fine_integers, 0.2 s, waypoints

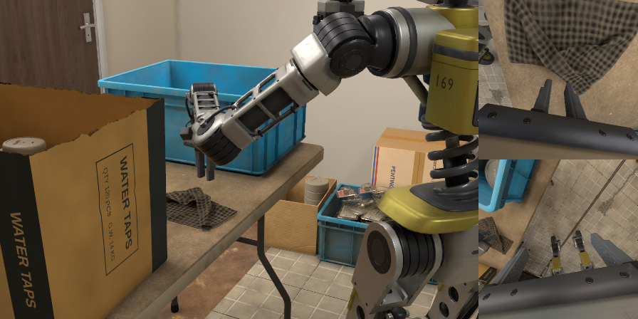R 465 8 379, 0 0 -100, 0 -100 0, 110. L 453 376 75, -1 0 -100, 86 52 -1, 23. Camera -835 703 597, 89 -29 -34, -31 -95 0
46546,790,37905,31411,-7,10,11000,45261,37614,7478,-15377,-27301,99,2315

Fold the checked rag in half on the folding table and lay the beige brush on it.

46536,810,37899,31414,-6,-5,11000,49486,38784,6778,-13324,-28391,-24,2315
